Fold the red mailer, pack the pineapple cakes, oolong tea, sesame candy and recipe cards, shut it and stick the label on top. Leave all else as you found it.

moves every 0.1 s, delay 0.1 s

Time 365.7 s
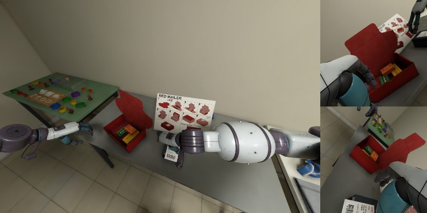C542 R516647329514597518422500562119t521486652i530630653m506630655e641582293 L391638337517597520438526426043t521473653i530410655m506411654e328532222 E500542

R555502494499502500500
R554501494499502500500e536471450
R553500493
R553499493499501500500
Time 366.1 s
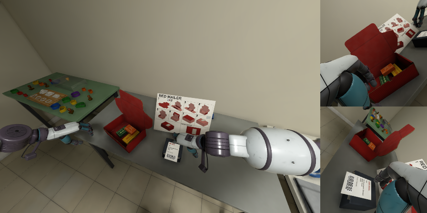C542 R538647327514598517423500564119t521486652i530630653m506630655e658572273 L391638338517597520437526426043t521473653i530410655m506411654e328532222 E500542

R554500492499502500500
R555500493499502500500
R554502494499502500500
R553502498
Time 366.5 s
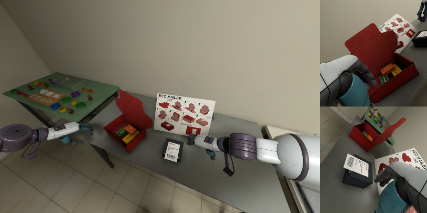C542 R563647324514598516424500566119t521486652i530630654m506630655e670557245 L391638338517597520438526426043t521473653i530410655m506411654e328532222 E500542

R551501502499501500500
R548500507
R546501511499501500500
R544503516
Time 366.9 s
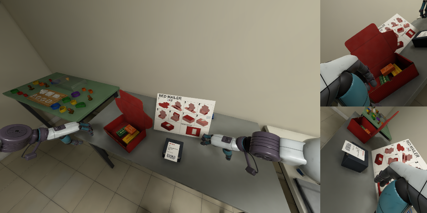C542 R583648326514598515425500566119t521486652i530630654m506630655e673548230 L391638338517597520437526426043t521473653i530410655m506411654e328532222 E500542

R543503519
R542503521
R541502521
R541503521
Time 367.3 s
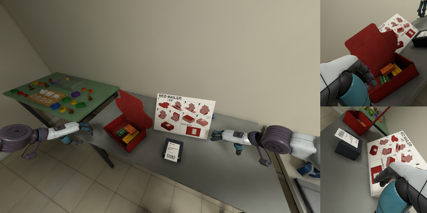C542 R601649334514598515425501566119t521486652i530630654m506630655e673546226 L391638338516597520437526426043t521473653i530410655m506411654e328532222 E500542

R541503522
R541504522
R539505522
R536505524500499500500
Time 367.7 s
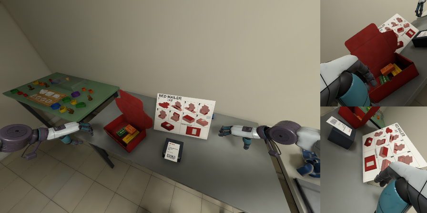C542 R617650343514598515425501566119t521486652i530630654m506630655e673546227 L391638338516597520437526426043t521473653i530410655m506411654e328532222 E500542

R533504526
R529503530501497500500
R524503535501496499500
R520504540500495499500e496512531
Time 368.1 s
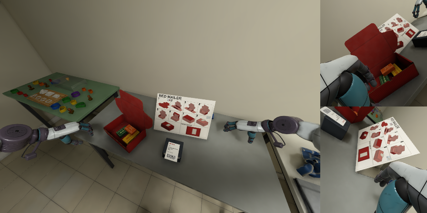C542 R628652353512598515423500564119t521486652i530630654m506630655e673548232 L390638338516597520437526426043t521473653i530410655m506411654e328532222 E500542

R518505542500494499500
R517505546500493500500
R516505546500494500500
R513508543500494499500
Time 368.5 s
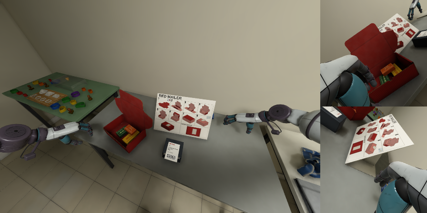C542 R636654372511598516417500556119t521486652i530630654m506630655e669555250 L390638337516597520437525426043t521473653i530410655m506411654e328531221 E500542

R511507543501494499500
R507506542501494499500
R505507540500495500500e482514541
R499507538500495500500
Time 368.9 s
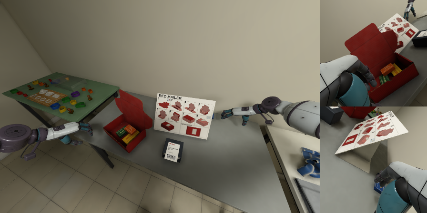C542 R639656387509598517413500549119t521486652i530630654m506630655e665561262 L390638337516597519437525426043t521473653i530410655m506411654e328531222 E500542

R494506535501496499500
R489506533501496499500
R486505532501496500500
R484506531500496500500
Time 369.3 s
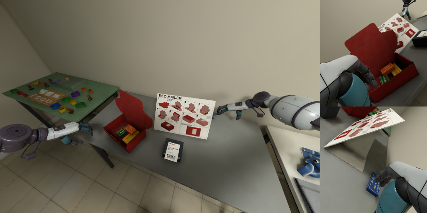C542 R637659402508598518410499544119t521486652i530630654m506630655e657567277 L391638337516597519437525426043t521473653i530410655m506411654e328531222 E500542

R484507529500497500500e477508532
R483507528501498500500
R481506526501498499500
R478507522500498499500
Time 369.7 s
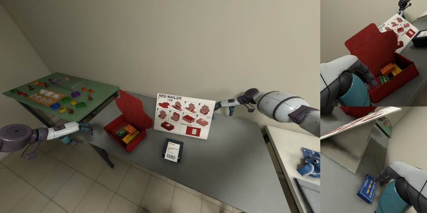C542 R629662415506598519408498539119t521486652i530630654m506630655e645573293 L390638337516597519437525426043t521473653i530410655m506411654e328531222 E500542

R476506520
R475507516
R474508514501500500500
R472507512e487503512
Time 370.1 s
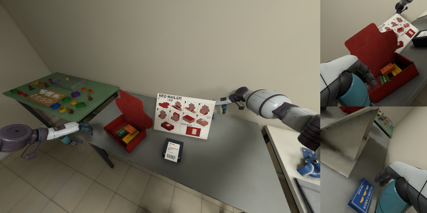C542 R620664422506598519408499538119t521486652i530630654m506630655e639575299 L390638337516597519437525426043t521473653i530410655m506411654e328531222 E500542

R474506511
R483503507
R494503502
hold
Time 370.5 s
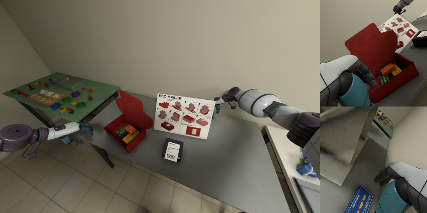C542 R612667426506598519408499538119t521486652i530630654m506630655e634577304 L391639338517597519437526426043t521473653i530410655m506411654e328532222 E500542

hold
hold
hold
hold
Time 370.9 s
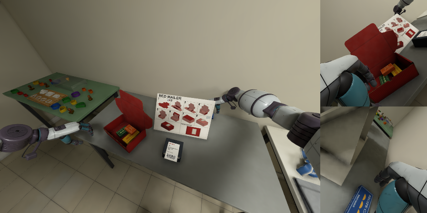C542 R612667426506598520408498538119t521486652i530630654m506630655e634577304 L390639338516597520437526426043t521473653i530410655m506411654e328532222 E500542

hold
hold
R500500500
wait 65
R499508499499500499500
R499516498
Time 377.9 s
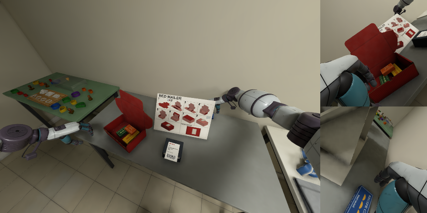C542 R611667426506598520408498538119t521486652i530630654m506630655e634577304 L391639338516597520437526426043t521473653i530410655m506411654e328532222 E500542

R498521497499501499500
R499518498500501499500
R499514499
R500513499e497504502
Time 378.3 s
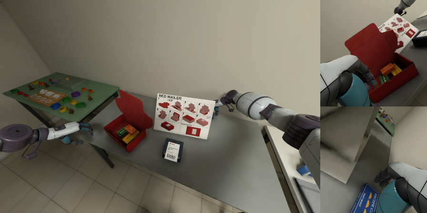C542 R611674425508598518408500539119t521486652i530630654m506630655e632580304 L391639338516597520437526426043t521473653i530410655m506411654e328532222 E500542

R500511499
R499509500
hold
R500503500
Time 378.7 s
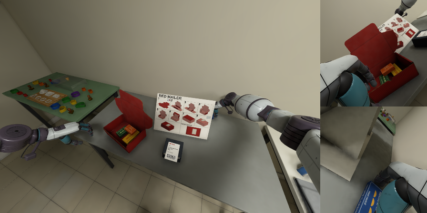C542 R611678424508598519408500539119t521486652i530630654m506630655e630581305 L390638337516597520437526426043t521473653i530410655m506411654e328531222 E500542

hold
hold
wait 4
Rt500508502i500498501m500498500
Rt500511501i500495501m500496499
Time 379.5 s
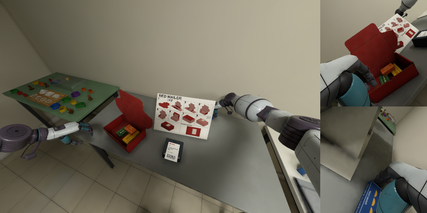C542 R611679424508598519408500539119t521486652i530630654m506630655e630582305 L391638337516597520437526426043t521473653i530410655m506411654e328531222 E500542

hold
Rt500501500i500495500m500496500
Ri500495500m500494500
Ri500495500
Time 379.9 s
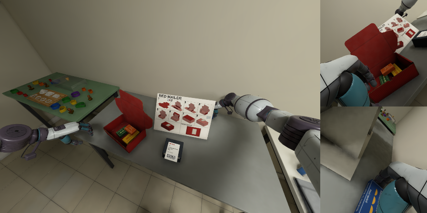C542 R611679424508598519408500539109t522495653i530623655m506625654e630582305 L391638337516597520437526426043t521473653i530410655m506411654e328531222 E500542

Ri500495500m500495500
Ri500495500m500495500
Ri500495500m500495500
Ri500501500m500495500
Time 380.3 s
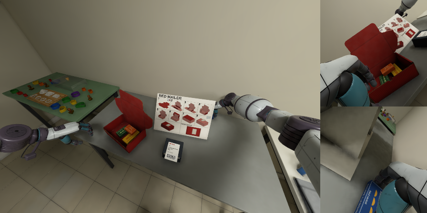C542 R611679424508598519408500539104t522493653i530617655m506618654e630582305 L391638337516597520437526426043t521473653i530410655m506411654e328531222 E500542

Ri500501500m500495500
Rt500505501i500497500m500499500
Rt500511502i500492501m500498500
Rt500517502i500489501m500496500
Rt500517502m500495500
R500499500
R500497500i500490501m500494500
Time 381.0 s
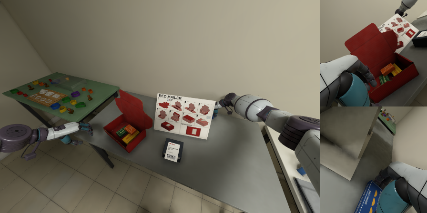C542 R611679424508598519408500539100t522495653i530615655m506616654e630582305 L390638337516597520437526426043t521473653i530410655m506411654e328531222 E500542

R500495500
R500492500
R500490500
R501486500
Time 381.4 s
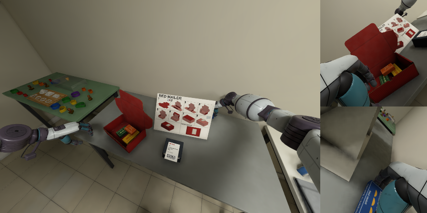C542 R611676424508598519408500539100t522495653i530616655m506616654e631581305 L390638337516597520437526426043t521473653i530410655m506411654e328531222 E500542

R503483499
R507482498
R511482496
R515485493
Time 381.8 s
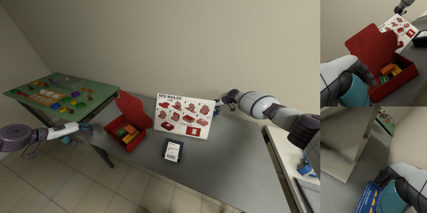C542 R614669424508598519408500539100t522495653i530616655m506616654e635577302 L391638337517597520437526426043t521473653i530410655m506411654e328531222 E500542

R519486491e514489490
R525488488
R528488486
R528490483500501500500
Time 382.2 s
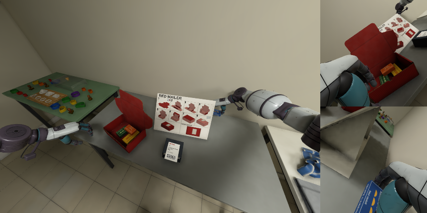C542 R623664419508598519408500539100t522495653i530616655m506616654e642573297 L391638337517597520438526426043t521473653i530410655m506411654e328531221 E500542

R527491479500502500500
R525492474500503500500
R523491470500503500500e525487470
R521492466499504501500
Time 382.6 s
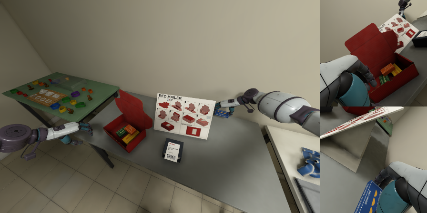C542 R633660409509598519409500542100t522495653i530615655m506616654e651569286 L391638337517597520438526426043t521473653i530410655m506411654e328531221 E500542

R518492463499504501500
R514494461500505500500
R509494460500505500500
R503493458500505501500e521482459
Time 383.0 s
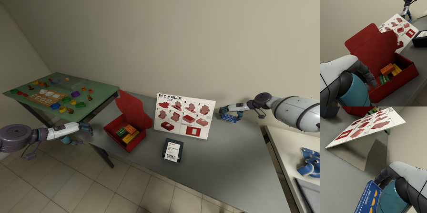C542 R639658393511598518413501549100t522495653i530615655m506616654e661564270 L391638337517597520438526426043t521473653i530410655m506411654e328531222 E500542

R498492457500505501500
R492492457500506500500
R488494456499506500500
R486493457499506501500
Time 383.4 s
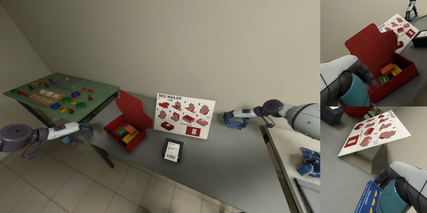C542 R637656378512598517416501555100t522495653i530615655m506616654e667559257 L391639338517597520437526426043t521473653i530410655m506411654e328532222 E500542

R487492457499506501500
R486494457500506501500
R484494458500505501500
R480494461500505501500
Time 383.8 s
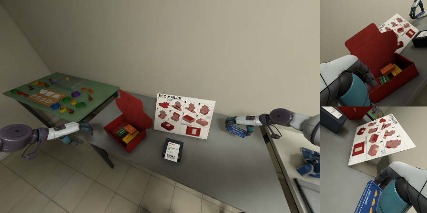C542 R631652358513598516422500563100t522495653i530615655m506616654e672551237 L391639338517597520438526426043t521473653i530410655m506411654e328532222 E500542

R477494465499504500500
R472496468499503500500
R468497471
R464497474500501501500
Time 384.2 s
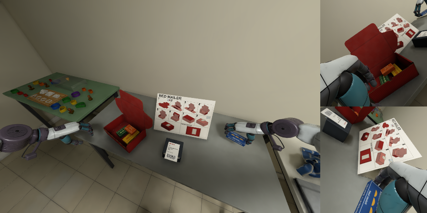C542 R622651346514598515425501566100t522495653i530615655m506616654e673547229 L391639338517597520437526426043t521473653i530410655m506411654e328532222 E500542

R462497476
R460497477
R459496478
R459496478
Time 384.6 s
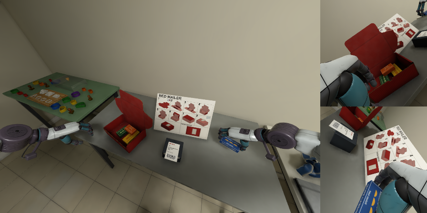C542 R606649336514598515426500567100t522495653i530615655m506616654e673545226 L390639338516597520437526426043t521473653i530410655m506411654e328532222 E500542

R459496478
R458496479
R457496481
R456497484
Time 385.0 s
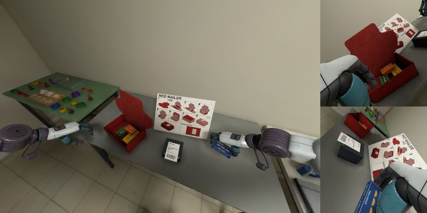C542 R589648327514598515426500567100t522495653i530615655m506616654e673546227 L391639338516597520437526426043t521473653i530410655m506411654e328532222 E500542

R456499488499499500500
R453500492e496517532
R450499497500499500500
R447499501501498500500
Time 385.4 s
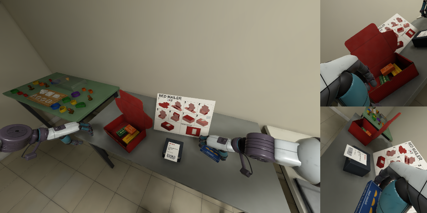C542 R570647322514598514425501566100t522495653i530615655m506616654e672552236 L390638337516597519437525426043t521473653i530410655m506411654e328532222 E500542

R445500503e485526553
R445501504500498500500
R445500506
R445500506500498500500
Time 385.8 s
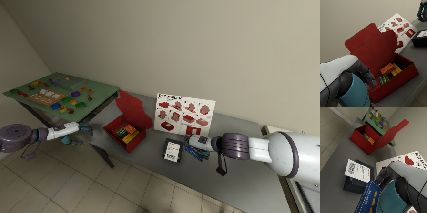C542 R548647324514598515424501565100t522495653i530615655m506616654e666562257 L390638337516597519437525426043t521473653i530410655m506411654e328531222 E500542

R445499506e468527555
R445499505500498501500
R444498505500498501500
R446500504500498500500e458525550
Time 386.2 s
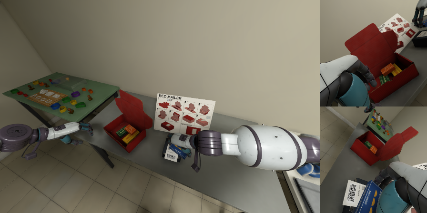C542 R525647327513598515422500563100t522495653i530615655m506616654e653574280 L390638338516597520437525426043t521473653i530410655m506411654e328532222 E500542

R447499505501498500500
R446500505
R445500505e450519541
R447500507500498500500
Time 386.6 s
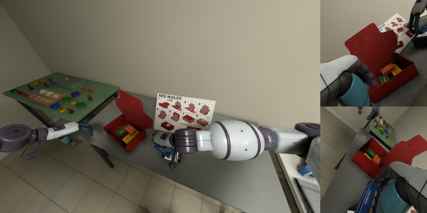C542 R503647328513598515421500561100t522495653i530615655m506616654e635584299 L390638337516597519437525426043t521473653i530410655m506411654e328531222 E500542

R450500511
R453501515
R455501519e456508525
R458501522501499501500
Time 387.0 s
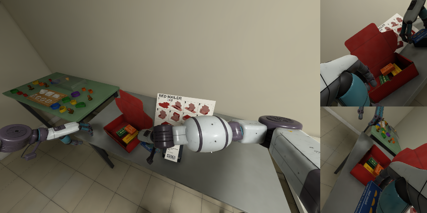C542 R480648335513598515420501560100t522495653i530615655m506616654e610590316 L391638337516597519437525426043t521473653i530410655m506411654e328531222 E500542

R460501524
R462501526e463501518
R461500527
R461501527
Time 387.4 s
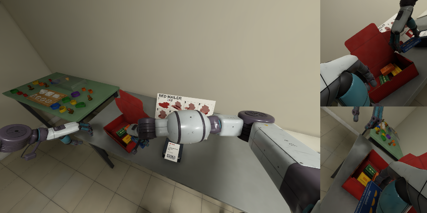C542 R464648345513598516420501560100t522495653i530615655m506616654e594591324 L390638337516597519437525426043t521473653i530410655m506411654e328531222 E500542

R460502525
R460502525e461499512
R461503525
R464505524
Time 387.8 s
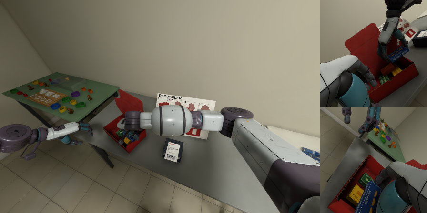C542 R447649356513598516420501560100t522495653i530615655m506616654e577591329 L390638337516597520437525426043t521473653i530410655m506411654e328531222 E500542

R468508520
R474511517
R479514515e478503501
R485518512
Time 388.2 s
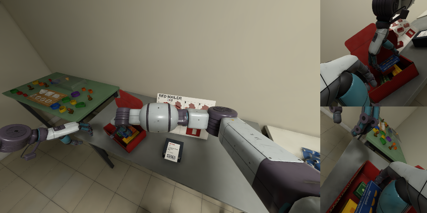C542 R436654363513598515420501560100t522495653i530615655m506616654e565592330 L391638337516597519437525426043t521473653i530410655m506411654e328531222 E500542

R489519509
R493522505
R495521503
R498520502
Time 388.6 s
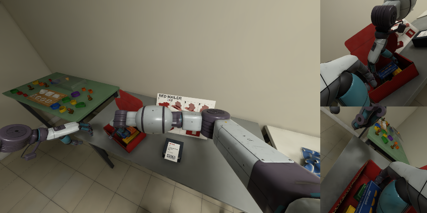C542 R432661366512598516420501560100t522495653i530615655m506616654e561595329 L391638337516597520437525426043t521473653i530410655m506411654e328531222 E500542

R499518501
R500517500
R500514500e498504498
R500507500
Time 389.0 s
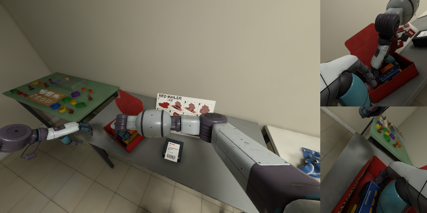C542 R432669366512598516420500560100t522495653i530615655m506616654e560600327 L390638337516597520437525426043t521473653i530410655m506411654e328531222 E500542

hold
R500500499
hold
hold
R500502500
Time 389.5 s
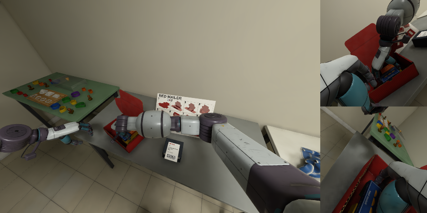C542 R432670366512598516420500560100t522495653i530615655m506616654e560600327 L391638337516597520437526426043t521473653i530410655m506411654e328531222 E500542

R500504500
R500504500
R500503500
R500503500
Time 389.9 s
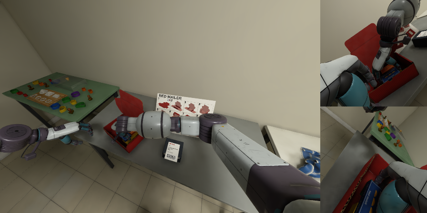C542 R432671366512598516420500560100t522495653i530615655m506616654e560600327 L391638337516597520437526426043t521473653i530410655m506411654e328531222 E500542

R500500500
hold
hold
hold
